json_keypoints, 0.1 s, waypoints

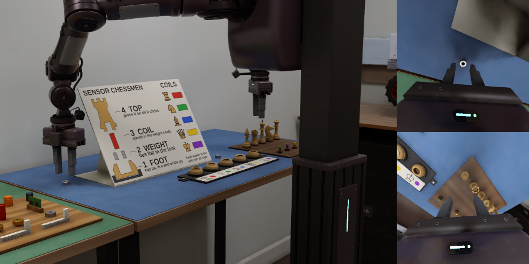R 440 -360 125, 0 0 -100, 87 -49 0, 50. L 487 401 36, 0 0 -100, -92 -39 0, 34. Base. Camera -912 1190 429, 72 -67 -18, -68 -73 0
{"right": {"points": [440.2, -360.0, 245.2, 409.4, -342.5, 125.3, 470.1, -377.0, 125.0]}, "left": {"points": [486.7, 400.7, 156.3, 461.4, 390.1, 36.4, 511.6, 411.1, 36.3]}, "base": [0.0, 0.0, 0.000]}

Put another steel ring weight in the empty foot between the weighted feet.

{"right": {"points": [439.5, -361.2, 244.9, 409.5, -343.1, 125.0, 470.2, -377.6, 124.9]}, "left": {"points": [485.9, 400.7, 152.6, 461.0, 390.3, 32.6, 511.2, 411.3, 32.7]}, "base": [0.3, -0.2, 0.000]}
